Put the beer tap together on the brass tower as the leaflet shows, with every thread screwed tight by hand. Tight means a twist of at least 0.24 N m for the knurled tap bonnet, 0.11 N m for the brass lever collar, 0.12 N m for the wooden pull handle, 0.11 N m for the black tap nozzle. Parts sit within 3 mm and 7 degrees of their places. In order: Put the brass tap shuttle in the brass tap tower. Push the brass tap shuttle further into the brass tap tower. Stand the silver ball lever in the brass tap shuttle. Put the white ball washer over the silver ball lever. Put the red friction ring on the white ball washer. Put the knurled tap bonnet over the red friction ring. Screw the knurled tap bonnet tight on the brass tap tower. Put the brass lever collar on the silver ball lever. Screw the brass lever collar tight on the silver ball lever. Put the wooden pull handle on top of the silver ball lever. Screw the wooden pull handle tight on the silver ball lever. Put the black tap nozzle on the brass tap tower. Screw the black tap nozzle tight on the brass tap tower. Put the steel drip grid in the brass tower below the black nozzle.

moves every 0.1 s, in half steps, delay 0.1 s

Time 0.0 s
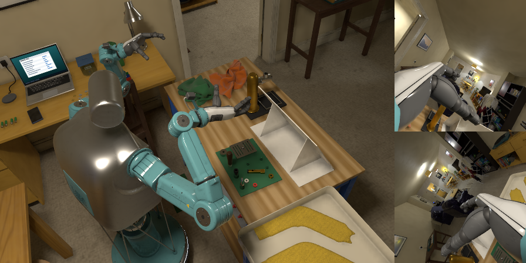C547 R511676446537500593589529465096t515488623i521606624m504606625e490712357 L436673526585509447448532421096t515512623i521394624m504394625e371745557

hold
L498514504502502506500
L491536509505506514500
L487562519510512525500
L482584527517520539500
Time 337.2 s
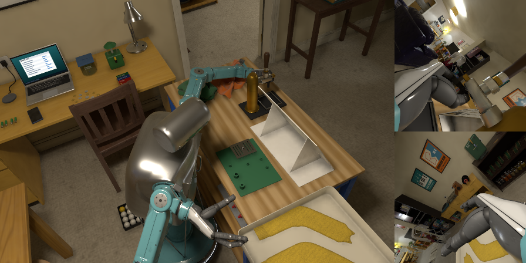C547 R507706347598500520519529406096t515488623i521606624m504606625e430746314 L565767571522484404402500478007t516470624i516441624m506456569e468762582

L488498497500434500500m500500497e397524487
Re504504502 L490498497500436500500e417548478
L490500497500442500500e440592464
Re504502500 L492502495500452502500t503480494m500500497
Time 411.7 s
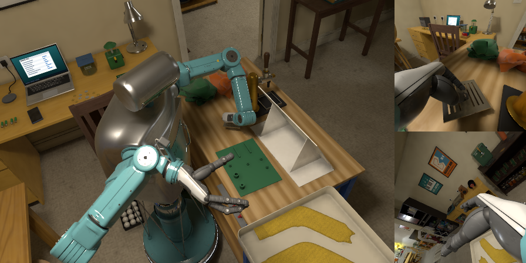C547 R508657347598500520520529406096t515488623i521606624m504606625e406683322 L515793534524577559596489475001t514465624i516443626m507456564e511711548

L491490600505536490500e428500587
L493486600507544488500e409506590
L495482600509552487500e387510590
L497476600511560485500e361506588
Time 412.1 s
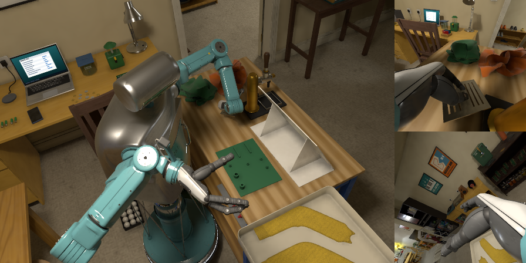C547 R508657347598500520520529406096t515488623i521606624m504606625e406683322 L513792556543574552586484452001t515465624i516443626m507456564e496711567

L499472600513566485500e334498578
L503468598515570485500e321482563
Re498498500 L507464601517572485500e327450538
L511460601519576485500e351430513
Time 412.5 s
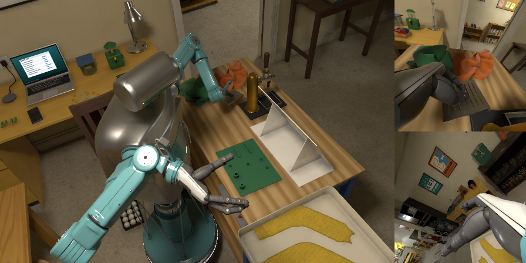C547 R508657347598500520520529406096t515488623i521606624m504606625e406683322 L514787576569565531554481418001t515465624i516443626m507456564e463710584

L515460599519580487500t504485495m500499499e390418496
L525466594519578489500
L536472587517576493500
L541484565514564497500
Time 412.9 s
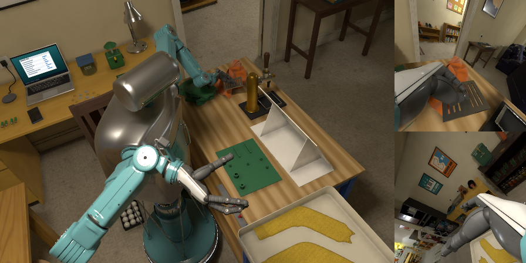C547 R507657347598499520520529406096t515488623i521606624m504606625e406683322 L519779595583556496501491400001t515465624i516443626m507455563e439695584

L545494543512552499500
L552500528510544497500
L559508510510544499500
L569516493512548501500
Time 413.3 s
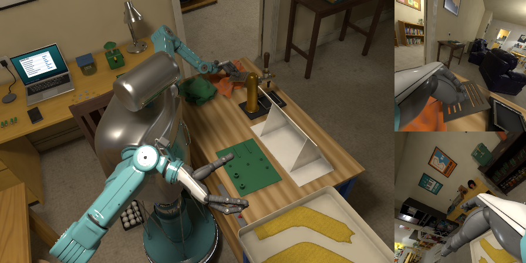C547 R507657347598500520520529406096t515488623i521606624m504606625e406683322 L528777605577555468461500408001t515465624i516443626m507455563e437699584

L576522479512552503500
L581528466510554503500
L582532452508552505500
L580532444507546509500
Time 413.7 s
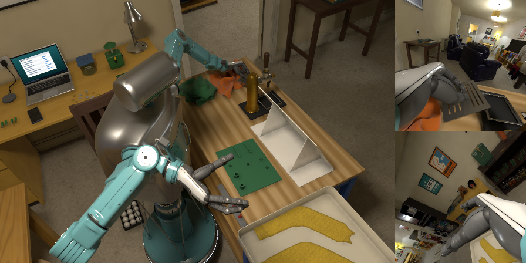C547 R508657347598500520520529406096t515488623i521606624m504606625e406683322 L543782600560560446430506429001t515465624i516443626m507455563e454705585

L577528439505536510500
L569526433503524512500
L559522428501516512500
L547518429501508508500
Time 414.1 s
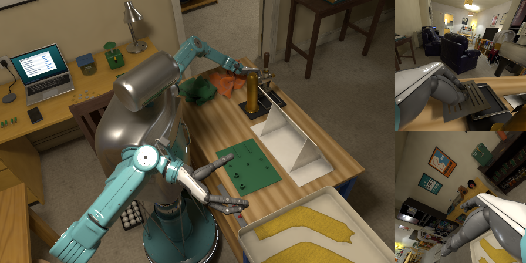C547 R508657347598500520519529406096t515488623i521606624m504606625e406682322 L558789587538565435413502451001t516465624i516443626m507455563e471714581

L535514436502502504500
L524510452
L514504469
L507502486
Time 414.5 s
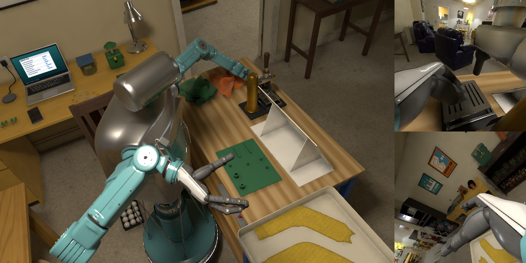C547 R508657347598500520519529406096t515488623i521606624m504606625e406682322 L566792574533567434411499454001t516465624i516443626m507455563e476716579

hold
hold
hold
hold
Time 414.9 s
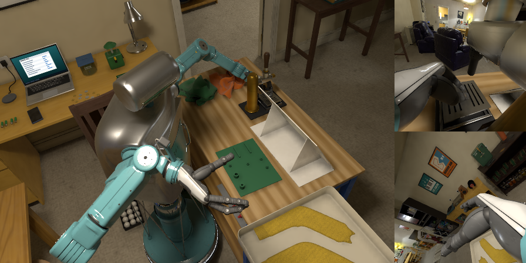C547 R508657347598500520520529406096t515488623i521606624m504606625e406683322 L567793572533567434411499454001t516465624i516443626m507455563e477716578

hold
hold
L496506500500502502500
L494512500
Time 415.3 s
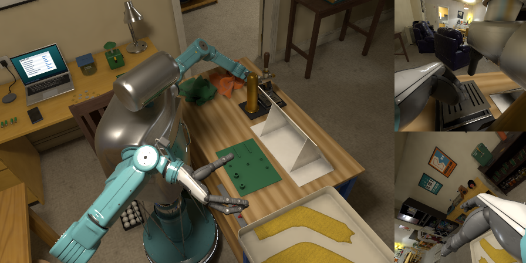C547 R508657347598500520520529406096t515488623i521606624m504606625e406683322 L567793572533567434411499454001t516465624i516443626m507455563e477716578

L496514500500502500500
L500510500
L500508500
L500508500
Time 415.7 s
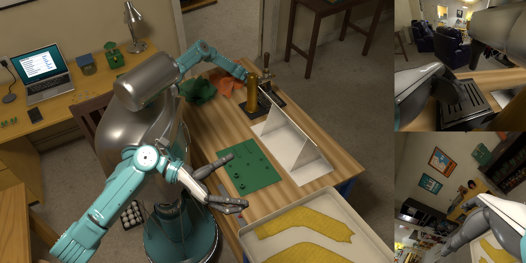C547 R508657347598500520520529406096t515488623i521606624m504606625e406683322 L566796572532567433411498455001t516465624i516443626m507455563e478718578

L500508500
L500506500
hold
hold
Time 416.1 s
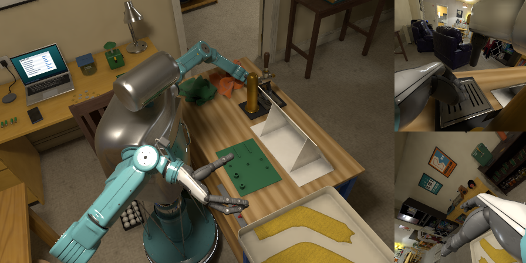C547 R508657347598500520520529406096t515488623i521606624m504606625e406683322 L567797572532567433410498455001t516465624i516443626m507455563e479719577

hold
L500500500t501493498i501507498
Lt499500500i500501500
L500500500t500501500i500499500
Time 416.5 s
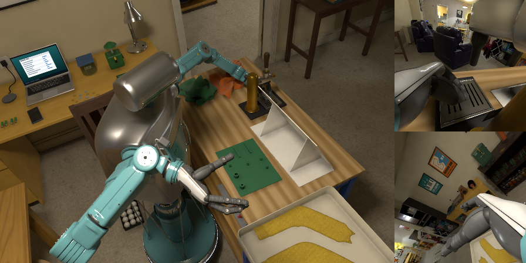C547 R507657347598500520520529406096t515488623i521606624m504606625e406683322 L567798572532567433410498455002t515466625i516443626m507455563e479719577

Lt501501500i500498500
Lt501502500
Lt501502500i500497500
Lt500508499i499491499m500502503
Lt499509499i499489499m500501504
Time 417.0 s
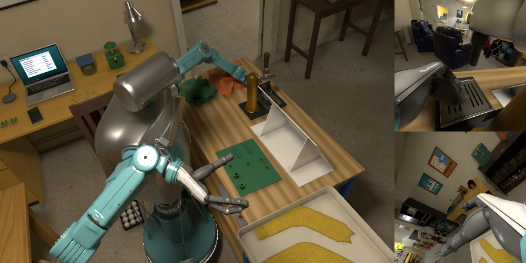C547 R507657347598500520520529406096t515488623i521606624m504606625e406683322 L567797572532567433410498455006t516469625i516441626m507455563e479719577

Lt499507500m500501508
Lm500499505
Lm500500503
Lm500500502
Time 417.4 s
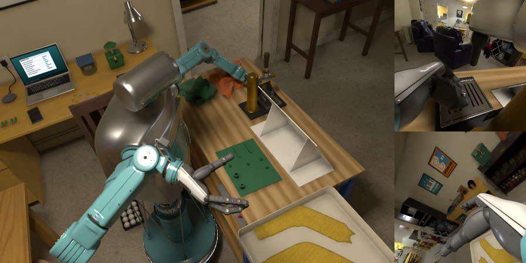C547 R507657347598500520520529406096t515488623i521606624m504606625e406683322 L567797572532567433410498455019t515477624i515430625m507456570e479719577

hold
Lm500500502
L495492508m500500502
L488478521m500500502
L477460536m499500502
L467446546
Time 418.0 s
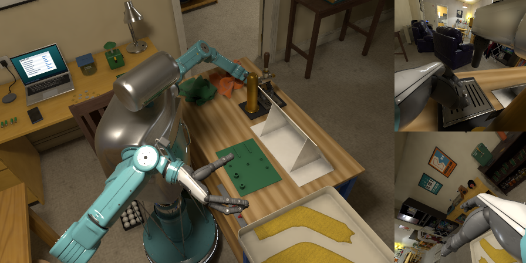C547 R508657347598500520520529406096t515488623i521606624m504606625e406683322 L565795574532568434411498455019t515477625i515430625m507456573e477718578

L454438549
L447438544m500500501
L451450535498500500500
L468468522
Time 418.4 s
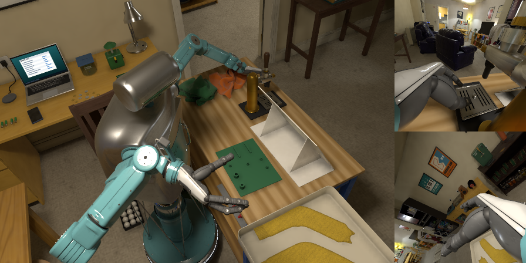C547 R507657347598500520520529406096t515488623i521606624m504606625e406683322 L556783584532568434411498455019t515477625i515429625m506457574e466710583

L481480511
L487482509
L485484509
L483484509
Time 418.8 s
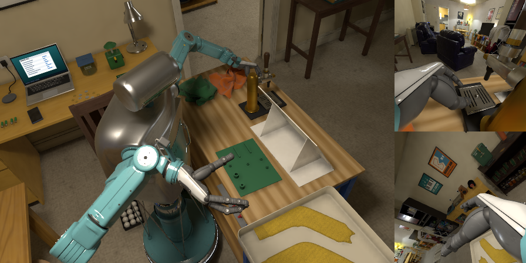C547 R508657347598500520520529406096t515488623i521606624m504606625e406683322 L551778587532567433411498455019t515477625i515429625m506457574e460707584

L485484509
L485484511
Re498500500 L481480513e490474501
L477478512e488470499
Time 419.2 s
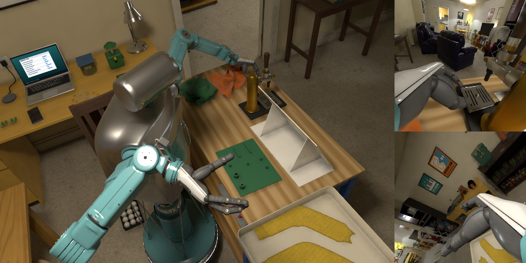C547 R507657347598500520520529406096t515488623i521606624m504606625e406683322 L548774589532567433411498455019t515477625i515429625m506457574e458704585

L485486507
hold
hold
hold
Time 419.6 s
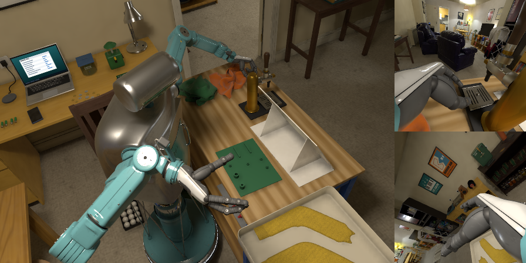C547 R507657347598500520520529406096t515488623i521606624m504606625e406682322 L545771591532567433411498455019t515477625i515429625m506457574e456700585

hold
hold
hold
hold
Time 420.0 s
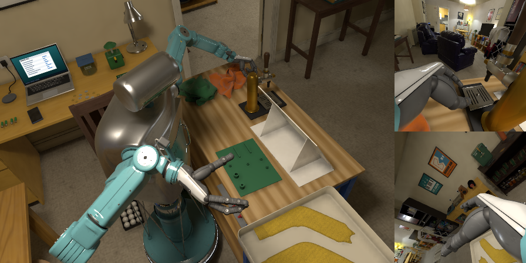C547 R507657347598500520520529406096t515488623i521606624m504606625e406682322 L545771591532567433411498455019t515477625i515429625m506457574e456700585

hold
hold
hold
hold
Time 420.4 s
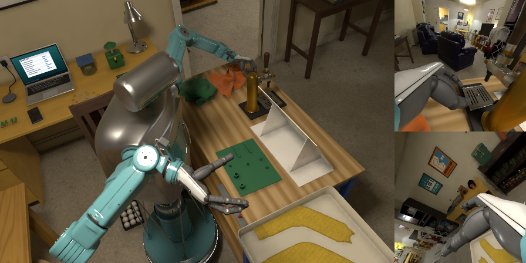C547 R507657347598500520520529406096t515488623i521606624m504606625e406682322 L545771591532567433411498455019t515477625i515429625m506457574e456700585

done
